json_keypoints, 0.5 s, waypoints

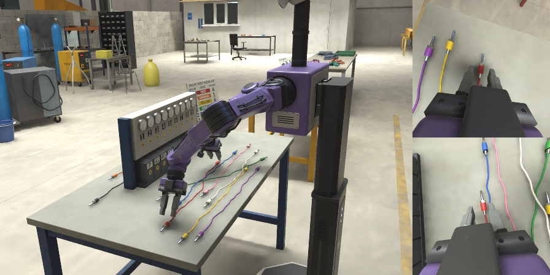R 478 -66 51, 5 -58 -81, -100 -9 0, 34. L 362 532 51, -9 57 -81, 99 16 0, 33. Base. Camera -369 1524 729, 47 -83 -30, -87 -49 -2
{"right": {"points": [471.8, 3.4, 149.1, 505.0, -63.5, 51.4, 451.1, -68.5, 51.4]}, "left": {"points": [373.2, 463.0, 148.8, 388.3, 536.2, 51.2, 335.6, 527.4, 51.1]}, "base": [0.0, 0.0, 0.000]}

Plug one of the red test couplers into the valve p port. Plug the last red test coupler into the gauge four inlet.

{"right": {"points": [474.8, -0.9, 116.3, 509.8, -74.8, 24.3, 455.9, -80.5, 24.3]}, "left": {"points": [372.9, 468.0, 116.1, 386.6, 548.5, 24.2, 333.9, 539.5, 24.0]}, "base": [0.1, 0.0, 0.000]}
